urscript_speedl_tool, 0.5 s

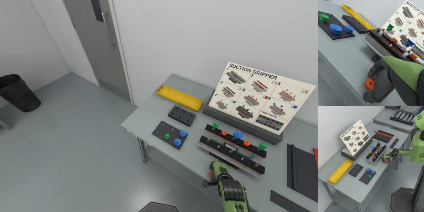R 274 731 186, 0 100 0, 34 0 94, 44, tips 14 17 125, 24 76 126, 6 76 126, -10 40 65. Base. Camera 1597, 0 74 67, 100 0 0

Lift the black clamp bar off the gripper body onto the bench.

speedl(in_tool([-0.001, 0.001, -0.101, 0.00, 0.00, 0.07]), a=5)
rq_move(137)
set_thumb([0.000, 0.000, 0.000])
set_index([0.000, 0.000, 0.000])
set_middle([0.000, 0.000, 0.000])
set_ring([0.000, 0.000, 0.000])
set_base([0.000, 0.000, 0.000])
